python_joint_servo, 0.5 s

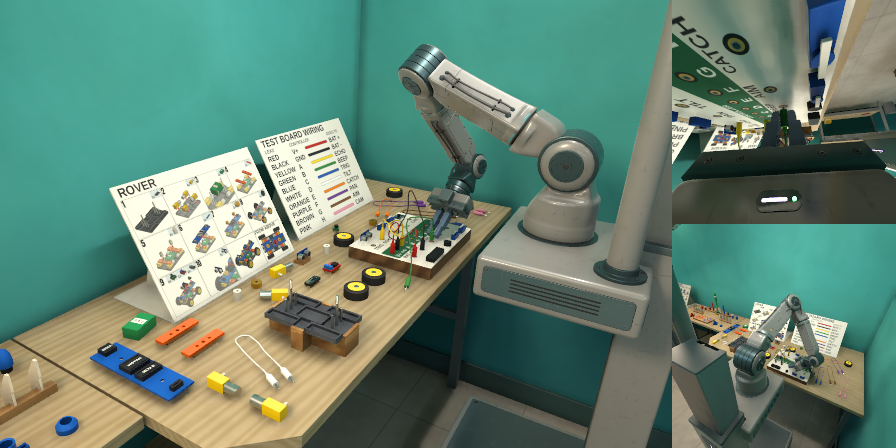R joints 0 63 -47 128 -102 -87 -11, 368 -85 60, 13 73 -67, -98 18 1, 10. Torso joints 537. Base. Camera -73 1168 609, 47 -80 -38, -85 -52 2
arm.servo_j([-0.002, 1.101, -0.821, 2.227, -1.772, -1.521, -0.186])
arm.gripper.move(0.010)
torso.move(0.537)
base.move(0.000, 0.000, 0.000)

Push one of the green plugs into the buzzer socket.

arm.servo_j([0.005, 1.124, -0.804, 2.215, -1.755, -1.509, -0.189])
arm.gripper.move(0.000)
